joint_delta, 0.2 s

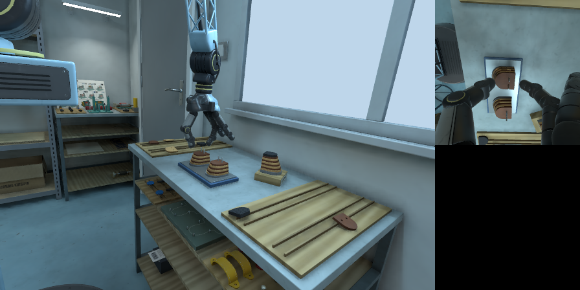R joints 5 38 14 126 -24 17 28, 569 68 103, 1 3 -100, 100 1 1, 50, tips 0 -38 176, 30 122 159, 0 36 178, -30 123 159. Torso joints 555. Base. Camera 134 -631 307, 57 78 -25, 81 -58 7

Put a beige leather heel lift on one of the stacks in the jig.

R472485506501515515519503t500499500i500504496m500501500r500502498
